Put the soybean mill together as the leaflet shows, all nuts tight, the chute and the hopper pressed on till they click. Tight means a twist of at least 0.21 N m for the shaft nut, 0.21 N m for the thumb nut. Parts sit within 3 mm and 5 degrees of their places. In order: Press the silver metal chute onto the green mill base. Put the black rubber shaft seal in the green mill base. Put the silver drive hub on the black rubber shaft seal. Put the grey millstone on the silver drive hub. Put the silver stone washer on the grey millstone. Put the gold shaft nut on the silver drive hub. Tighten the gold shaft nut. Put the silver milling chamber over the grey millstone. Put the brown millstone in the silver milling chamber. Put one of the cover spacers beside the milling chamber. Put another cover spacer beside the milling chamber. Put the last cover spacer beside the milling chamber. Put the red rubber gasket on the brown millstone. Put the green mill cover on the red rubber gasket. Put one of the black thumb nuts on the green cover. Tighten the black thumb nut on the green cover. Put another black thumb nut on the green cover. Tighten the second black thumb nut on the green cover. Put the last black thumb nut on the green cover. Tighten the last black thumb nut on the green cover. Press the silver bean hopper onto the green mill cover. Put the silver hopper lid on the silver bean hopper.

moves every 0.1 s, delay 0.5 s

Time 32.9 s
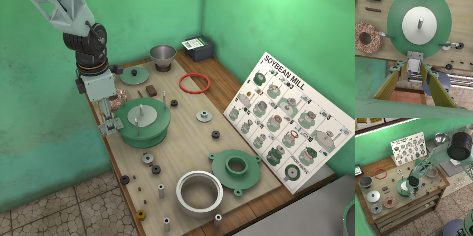C546 R438679419500600500544500410045e417492364

hold
R500500501500500500515
R500500501500500500513
hold
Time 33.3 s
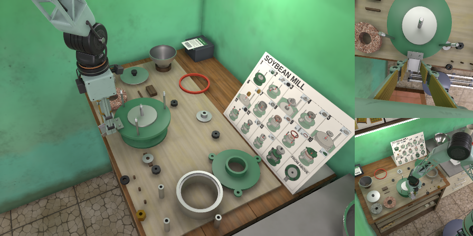C546 R438679419500600500544500410045e417492364

hold
hold
hold
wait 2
R501487497
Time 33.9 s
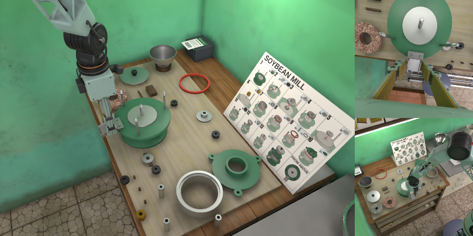C546 R438679420500600500544500410058e417492364

R502476492
R508476476
R516487460500501500492
R520500452
R519508451
R518519456
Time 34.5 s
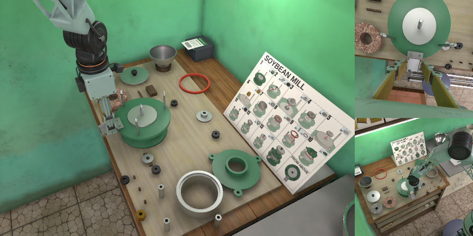C546 R439675419500600500544500410058e417491363

R517527459
R515531462
R513532466
R511527471
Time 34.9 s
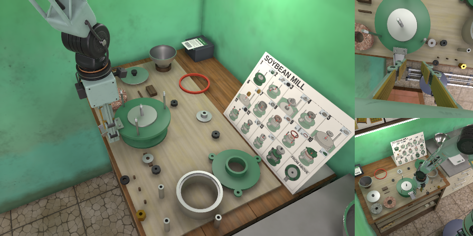C546 R445671403500600502543502410051e420483352

R509521477
R507514485
R504509490
R501505495
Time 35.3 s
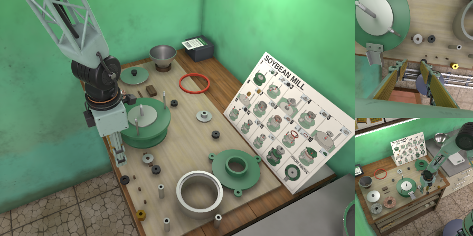C546 R452682386499600501543502410050e431486350

hold
hold
hold
R500508501
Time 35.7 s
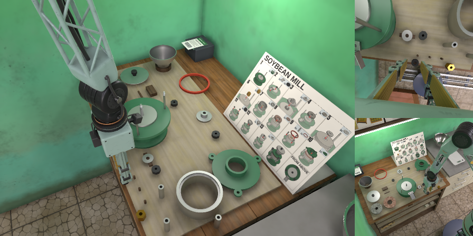C546 R456690378499600501543501410050e439491352

R500516501
R500516501
R500510500
R499505499
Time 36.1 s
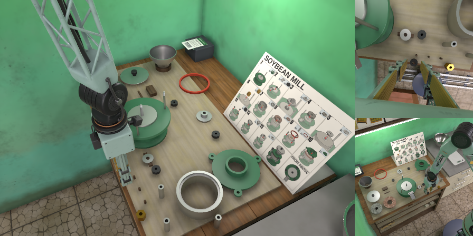C546 R456691377500600500543500410050e440492353

R500504500
hold
R500500500
R500500500500499499468
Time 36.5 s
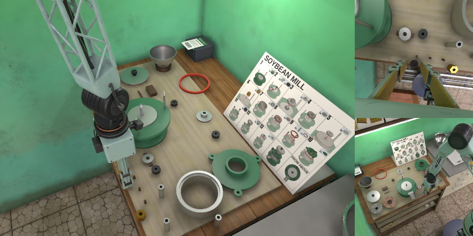C546 R456697377499600500543500410050e442496356

hold
R500500500500500500500
hold
hold
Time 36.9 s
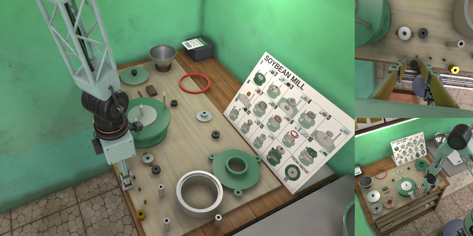C546 R456698377500600500543500410050e443498357

hold
hold
hold
R501485504
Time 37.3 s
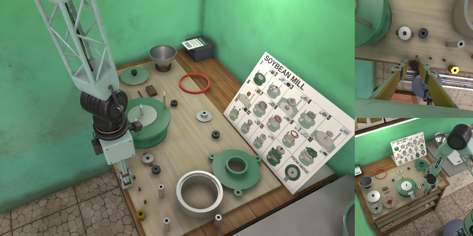C546 R456698377500600500544500410032e442497357

R502468509
R503455516
R505454523
R506453527
R506452528
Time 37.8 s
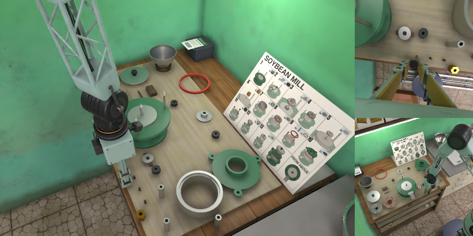C546 R456698377500600500544500410030e442498357

R507453529
R507454530
R506459535
R507467540
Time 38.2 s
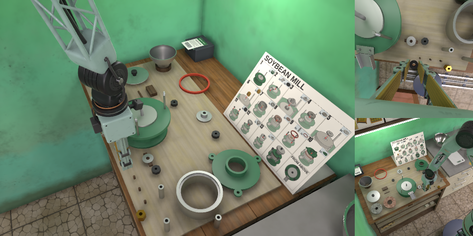C546 R457679384500600500544500410030e435486349

R509480548
R511491552
R512502554501499500500
R511509550
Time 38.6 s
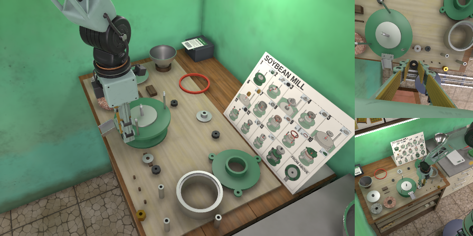C546 R460659397500600500544500410030e427477341

R509515540
R506518530
R504517518
R501513509
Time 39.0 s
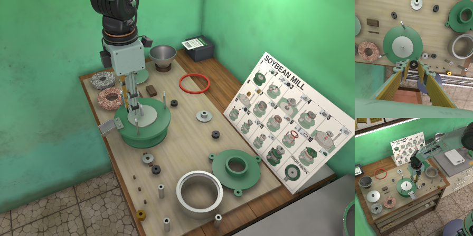C546 R463651417500600498544499410030e425480345

R500508502
R500504500
hold
hold
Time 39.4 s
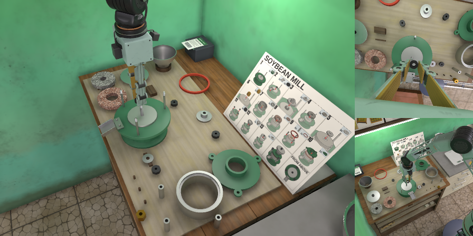C546 R467657432499600498544499410030e428490357

R500501501
R500503501
R501505501
R501506501
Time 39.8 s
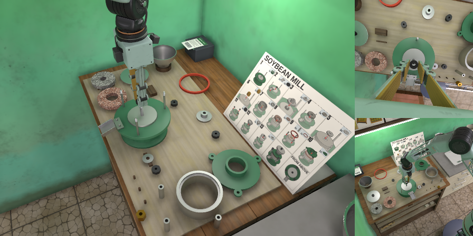C546 R467660433500600500544500410030e429492359

R500505500
R500506500
R500506500
R500506500
R500505500
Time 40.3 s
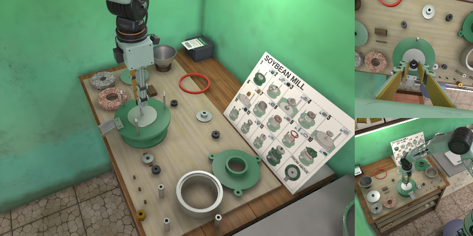C546 R467662434500600500544500410030e429493360

R500505500
R500506500
R500506500
R500506500
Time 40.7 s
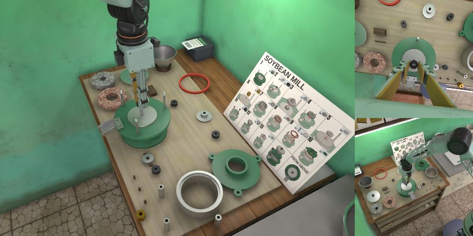C546 R467664434500600500544500410030e430494361

R500505500
R500505500
R500505500
R500506500
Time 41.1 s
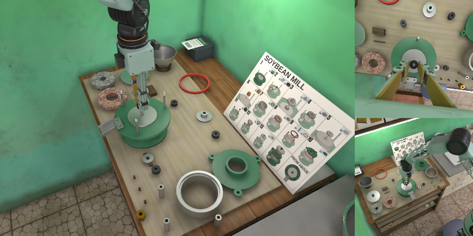C546 R467666434500600500544500410030e430495362

R500506500
R500505500
R500506500
R500506500
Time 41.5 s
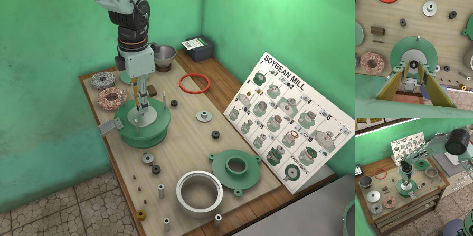C546 R467668434500600500544500410030e431497363

R500506500
R500506500
R499506500
R499506500
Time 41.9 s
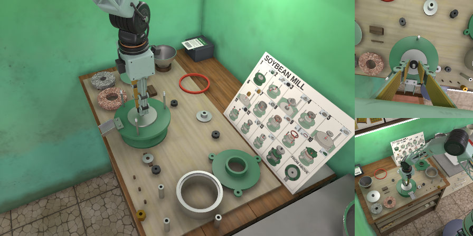C546 R467671434500600500544500410030e431498364

R500505500
R500505500
R500506501
R500505501
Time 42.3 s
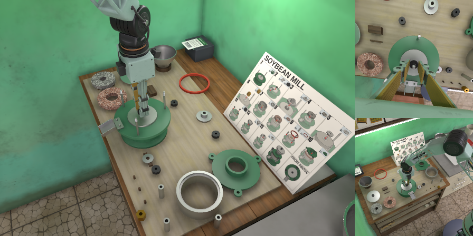C546 R467673434500600500544500410030e432499365

R500502500
R500500500
hold
hold
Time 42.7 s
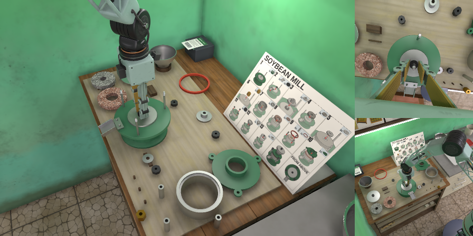C546 R467676434500600500544500410030e432501366

hold
hold
hold
R500500500500500500514
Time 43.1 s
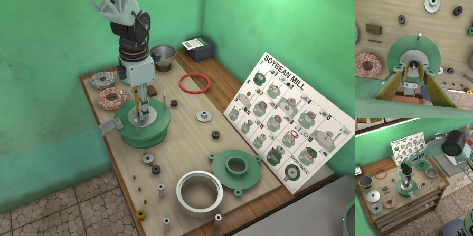C546 R467676434500600500544500410030e432501367

R500500500500500500513
hold
hold
hold
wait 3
